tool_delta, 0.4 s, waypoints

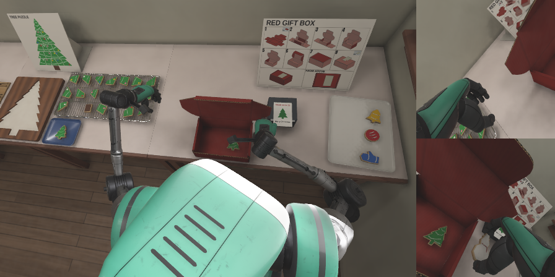R 101 841 343, 4 100 2, 17 -2 99, 64, tips 15 6 125, 24 84 126, 6 86 125, -10 43 56, -22 42 51. L -322 786 483, 0 100 0, -47 1 -88, 36, tips 15 -22 124, 21 -72 126, 4 -72 125, -12 -73 121, -27 -75 109. Base. Camera 1764, -11 92 38, 99 12 0

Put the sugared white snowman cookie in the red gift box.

R652493510499501498485t500508500i500498500m500494499r500500500l501499501 L500500500500500500501t500500500i500500500m500500500r500501500l500500500 B500500500
